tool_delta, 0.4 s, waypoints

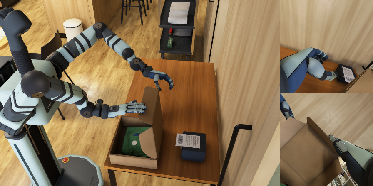R -60 815 796, 67 74 5, 75 -66 -5, 24, tips 47 87 63, 22 119 83, 3 128 86, -15 118 85. L 98 827 1006, 30 43 -85, -94 -1 -33, 50, tips 13 -8 104, 17 -70 105, 4 -71 105, -11 -71 102. Base. Camera 1869, -3 65 76, 100 4 0

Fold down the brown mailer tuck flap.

R467491472506514516501t500500500i500501499m500500500r500502498 L500500501500500500499t500500500i500500500m500500500r500500500 B500500500
